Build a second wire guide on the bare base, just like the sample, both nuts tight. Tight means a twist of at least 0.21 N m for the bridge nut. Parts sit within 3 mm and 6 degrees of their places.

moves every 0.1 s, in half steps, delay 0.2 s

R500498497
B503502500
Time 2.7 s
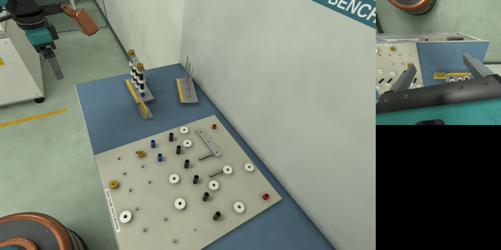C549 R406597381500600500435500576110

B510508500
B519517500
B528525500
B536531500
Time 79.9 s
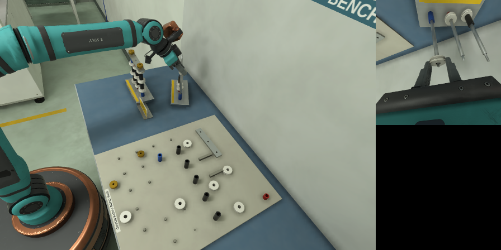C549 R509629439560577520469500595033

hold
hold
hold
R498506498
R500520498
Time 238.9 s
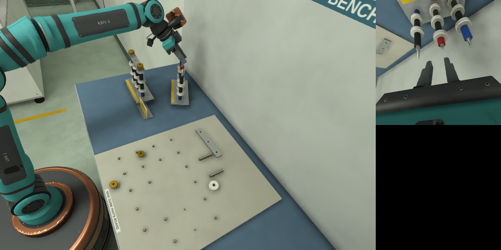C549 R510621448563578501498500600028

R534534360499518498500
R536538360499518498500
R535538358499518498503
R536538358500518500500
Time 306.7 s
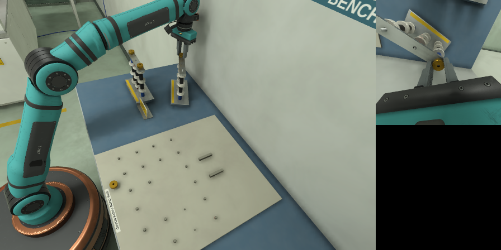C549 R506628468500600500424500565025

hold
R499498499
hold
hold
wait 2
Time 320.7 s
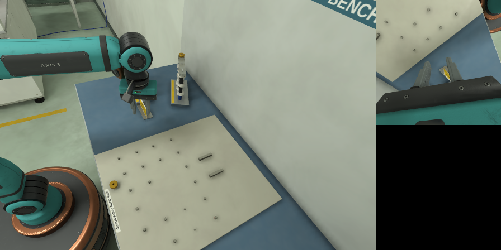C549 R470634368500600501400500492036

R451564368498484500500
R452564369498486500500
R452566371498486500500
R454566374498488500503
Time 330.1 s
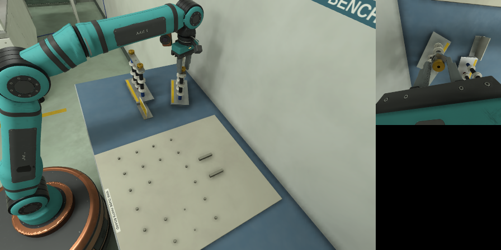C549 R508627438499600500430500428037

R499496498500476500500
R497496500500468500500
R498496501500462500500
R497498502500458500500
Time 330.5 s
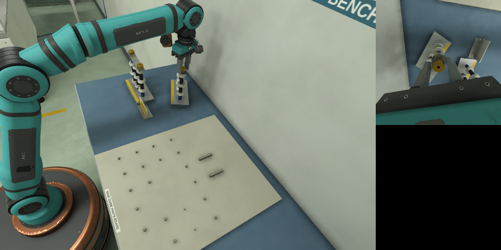C549 R508627438500600500437500422037

R497498499500456500500
R497498499500458500500
R497498499499462498500
R496498500499470498500
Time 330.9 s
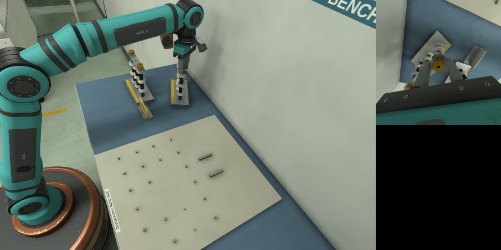C549 R508627438499600500454500411037

R496498501500478500500
R498498501500488500500
hold
hold
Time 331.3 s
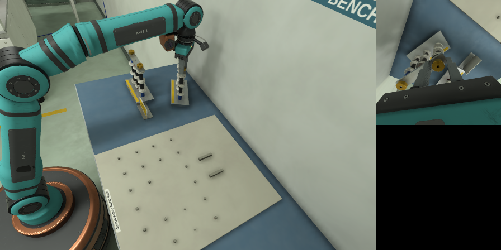C549 R507627438500600500471500404037

hold
R498496499500476500497
R498498499500452500500
R498498498500432500500
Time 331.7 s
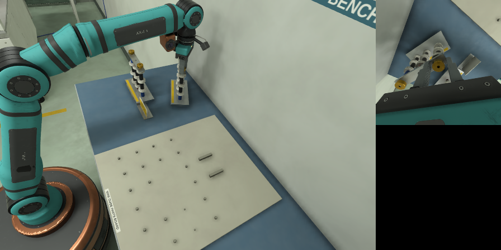C549 R508627438500600500473500404037

R498498498500428500500
R498496500500444500500
R496496500500466500466
hold
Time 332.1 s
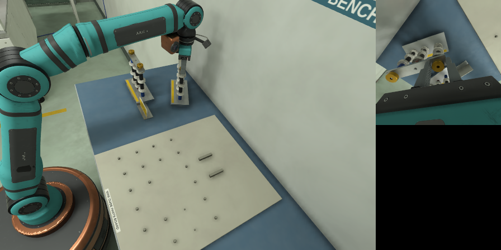C549 R508627438499600500503500400034

R496498497500504500500
R497498497500548500500
R496498497500594500500
R496498497500628500500
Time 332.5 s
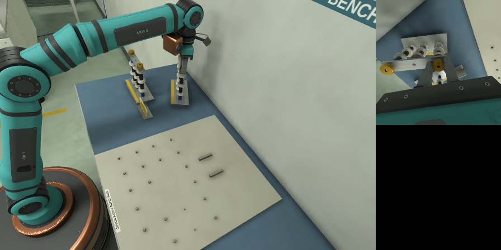C549 R508627439499600500517500401027

R498498498500644500500
R498498498500650500500
R497498499500652500500
R497498499500652500500
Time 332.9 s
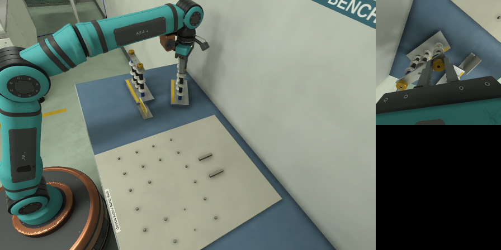C549 R508627438500600500461500408027

R499498499499652499500
R500498500498652499500
R500498500500652500500
R500498500500652500500
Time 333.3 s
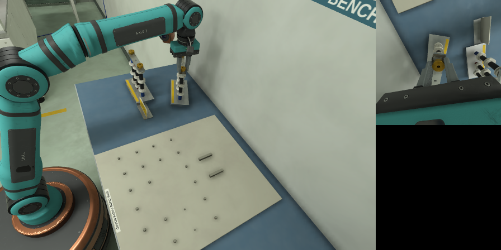C549 R507627438500600500405500468027

R500498500500650498500
R500498500499650498500
R500498500499650498500
R500498500500652497500
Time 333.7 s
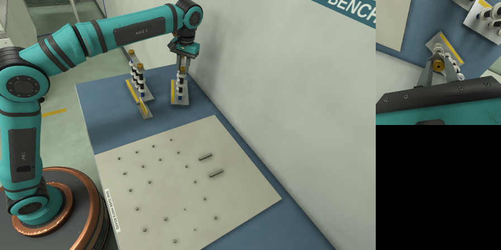C549 R507627438499600500413500549027

R501498498500652497500
R501498498499652497500
R502498498498652498500
R502496498498652498500
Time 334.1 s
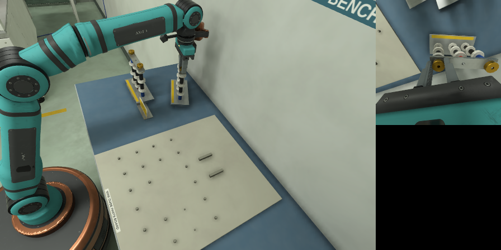C549 R507627439499600500477500597027

R502496498498652498500
R503496497499652498500
R502496496499652498500
R501496496499650499500
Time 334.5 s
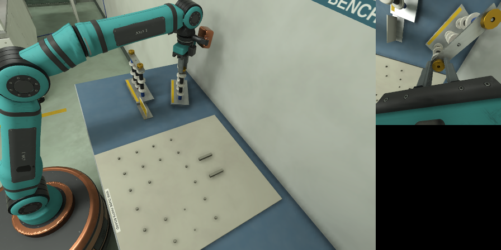C549 R507627439499600500557500582027

R501496494498650499500
R500496494498650499500
R501496494498644500500
R499496494498606500500
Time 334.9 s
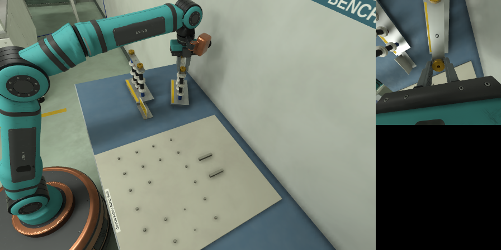C549 R507627439500600500599500514027

R500496494
R499496494498526501500
hold
hold
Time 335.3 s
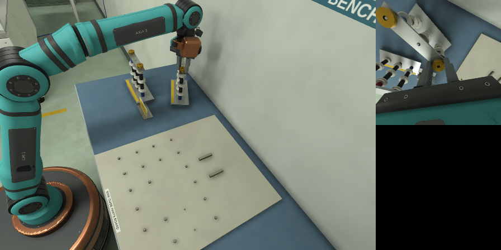C549 R507627439500600500587500450027

hold
R499498498500500500500
hold
hold
hold
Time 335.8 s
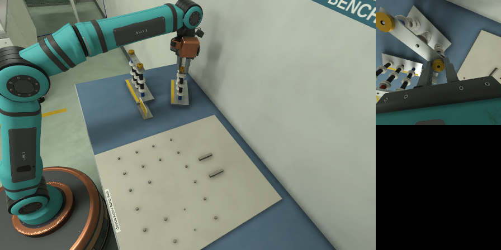C549 R507627439500600500585500448027

R499498498500500500500
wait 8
R498496497500458500510
R499496494498420501507
R499496494498384501500
R499496496500366500500
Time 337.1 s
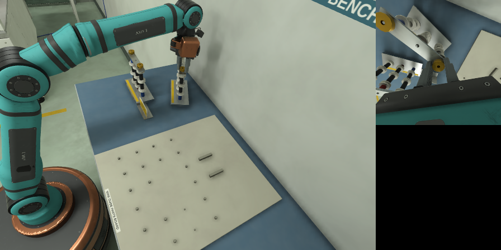C549 R507627439500600500590500456037

R498496498500356500500
R498496500502352500500
R498498500500350500500
R498498499500350500500
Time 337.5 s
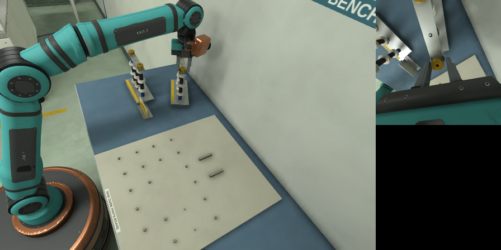C549 R508627438500600499599500517034

R497498498501350498500
R497496500503348500500
R497496499503348501500
R498498501500348500500
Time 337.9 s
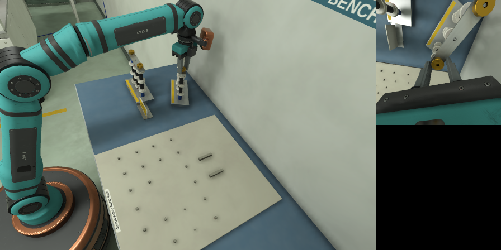C549 R508627438500600499555501584034

R498498500500350500500
R498498500500350500500
R499496498502350501500
R498498499502348501500
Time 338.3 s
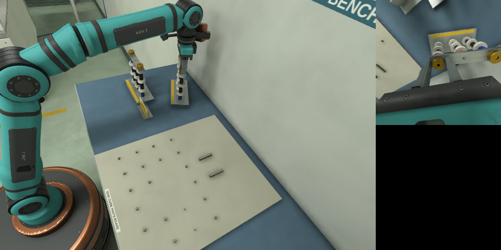C549 R507627439500600499464501593034

R498498499502348501500
R497498500500348500500
R497498499500350500500
R498496499500350500500
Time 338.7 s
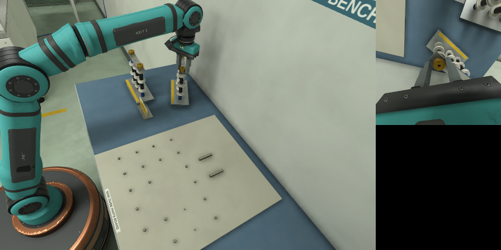C549 R508627438500600500407500536034

R498496500500348502500
R498498500500348502500
R498498499500348500500
R498498499500350500500
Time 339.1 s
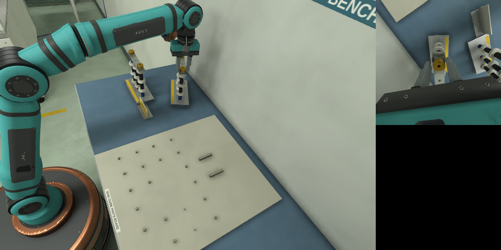C549 R507627438500600501406501465034

R496496498500350500500
R497498499500350500500
R497498499500376500500
R498498500500420500466
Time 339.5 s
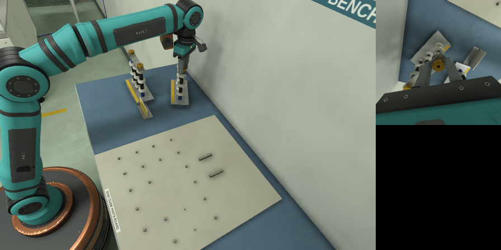C549 R507627438500600501473501404034

hold
R498496498498488498500
R498496498498528498500
R498496498498574500500
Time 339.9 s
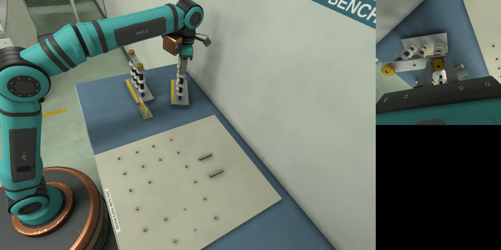C549 R507627439499600501516501401027

R498496498498616500500
R498496498498638500500
R498496498498628500500
R497496499500600500500
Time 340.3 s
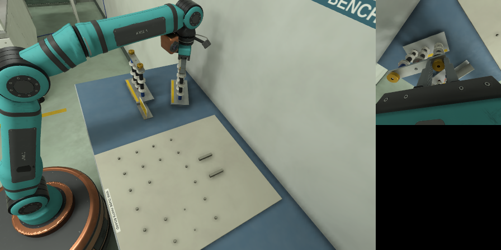C549 R507627439500600501487501401027

R497496499500574500500
R500496500500558500500
R500496500500552500500
R500496500500550500500
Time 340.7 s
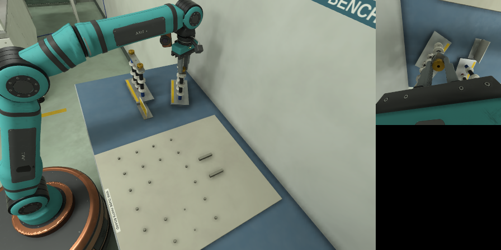C549 R507627438500600500432500427027

R500496500500566500500
R500496500500596500500
R499496502500624500500
R499496502500642500500
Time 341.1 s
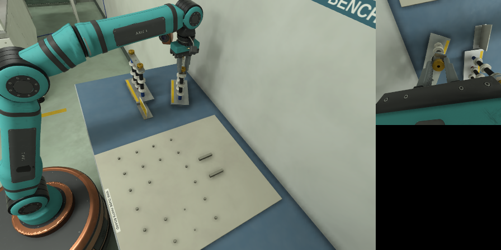C549 R507627438500600500413500450027

R498496502500632500500
R498496500500604498500
R500496500500576498500
R500496500499558498500
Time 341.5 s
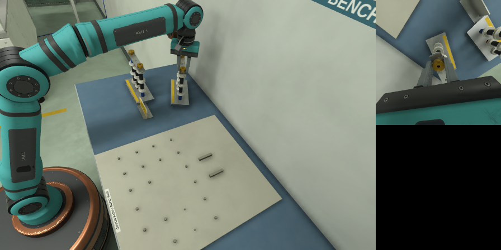C549 R507627438500600500403500526027

R500496500500552500500
R500496500500550500500
R500496500501564497500
R500496500500592497500
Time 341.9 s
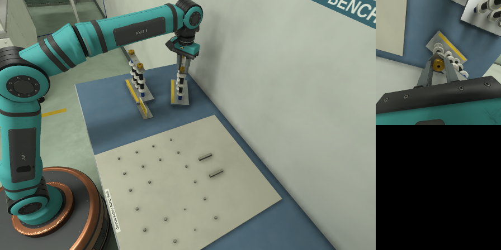C549 R507627438500600500416500554027

R500496500500620497500
R500496500500640497500
R500496500499648497500
R500496500499650497500
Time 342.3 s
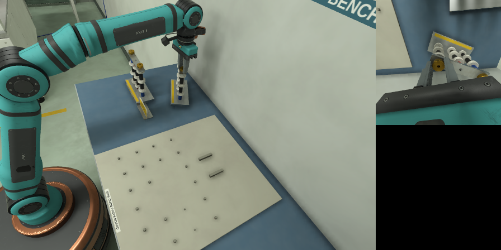C549 R507627438500600500448500585027

R502496498500636498500
R502496498500608498500
R501496498499580498500
R501496497499562498500
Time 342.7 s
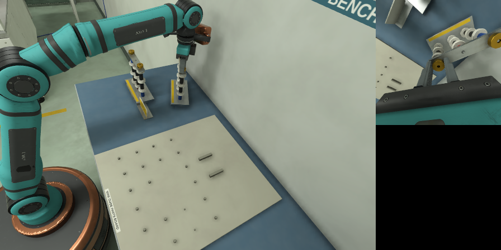C549 R507627439500600500525500597027

R501496497499554498500
R500496497499550498500
R500496497499560498500
R502496496499588499500
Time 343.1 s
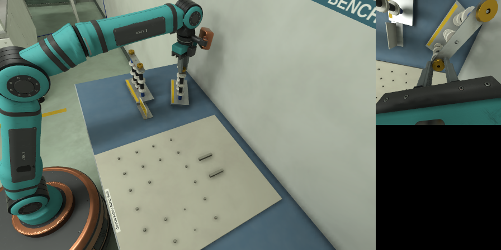C549 R507627439500600500564500577027

R501496496499618499500
R501496496498638499500
R502496496498648499500
R501496496498650499500
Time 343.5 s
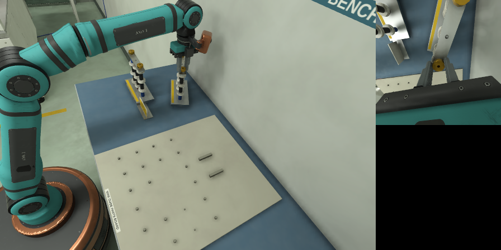C549 R507627439500600500589500545027

R500496496500634500500
R499496496500592500500
hold
R500496496
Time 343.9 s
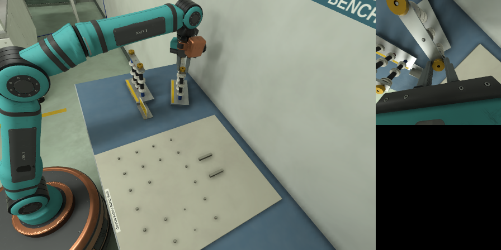C549 R507627439500600500592500461027

hold
hold
hold
R499498498
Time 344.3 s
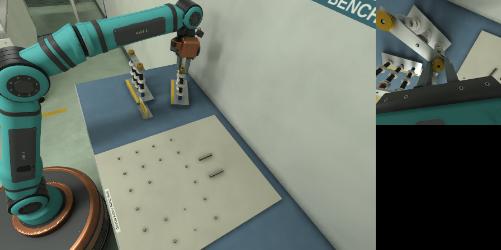C549 R507627439500600500586500448027

hold
hold
hold
R499498498500500500500
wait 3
R498496497500454500510
R500496496500410500507
R500496496500374500500
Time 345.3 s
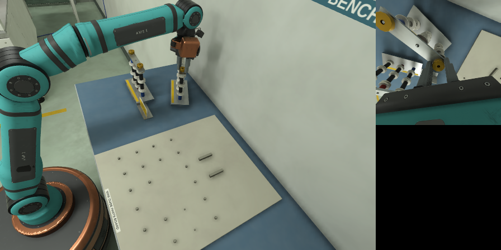C549 R507627439500600500586500449027

R499496496500358500500
R498496498500352500500
R498496500500350498500
R498498500500348498500
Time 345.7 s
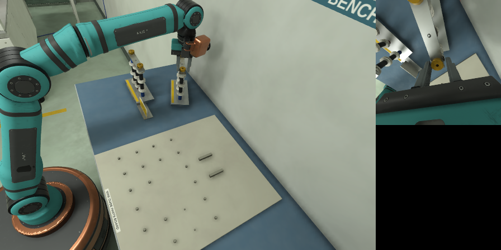C549 R508627438499600500599501512034

R498498499501348498500
R497498498500348500500
R497496500500350500500
R497496499500350500500
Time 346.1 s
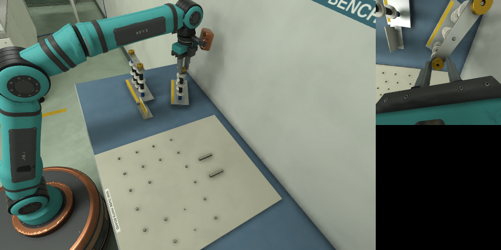C549 R508627438500600499549500587034

R498496501502350501500
R498498500502348502500
R498498500502348500500
R498498499500348500500
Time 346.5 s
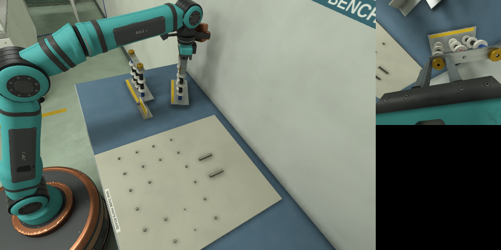C549 R507627438500600500479500598034

R498496499500350500500
R499498499500350500500
R497498500501350502500
R497498499501348502500
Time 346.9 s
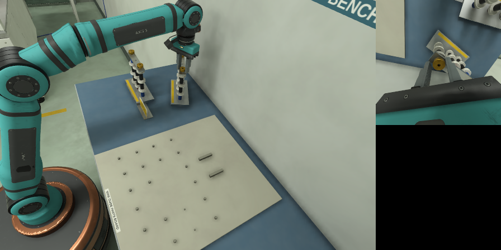C549 R508627438501600500413501550034

R498496498500348502500
R498498500500348500500
R498498500500350500500
R498498499500350500500
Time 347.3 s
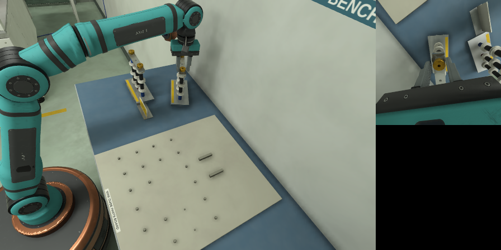C549 R508627438500600500409500459034

R498498499500350500500
R497498500500348500500
R497496499500354500500
R498496499500390500500
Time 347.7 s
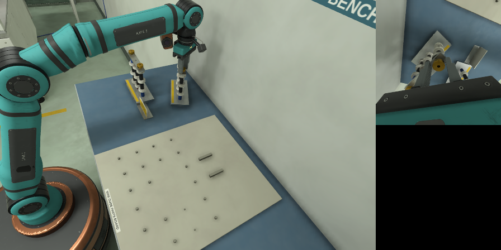C549 R508627438500600501459501409034

R498496500498434500466
R498498500
R496498499498496500500
R497498497500542498500
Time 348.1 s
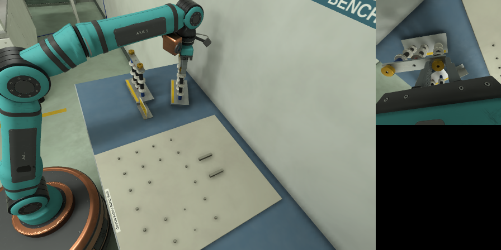C549 R508627439499600500515501401026

R498498498500588498500
R498498498500626500500
R498498498500644500500
R498498498500650500500
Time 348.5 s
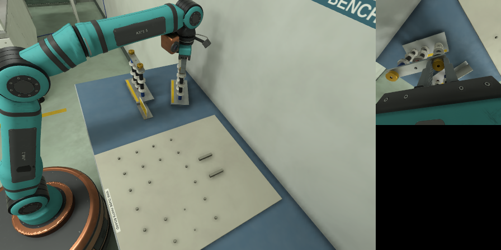C549 R507627439500600500481500402025

R497498499500650500500
R498498501500650500500
R500498500500650500500
R500498500500652500500
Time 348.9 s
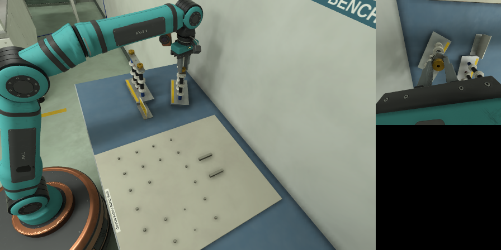C549 R507627438500600500415500447025

R500498500500652500500
R500498500500652500500
R500498500500650500500
R500498500500650500500
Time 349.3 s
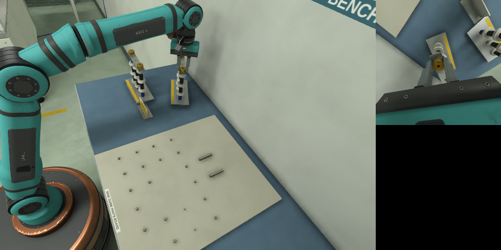C549 R507627438500600500402500517025

R500498500499652498500
R500498500499652498500
R500498500498652499500
R500498500499652497500
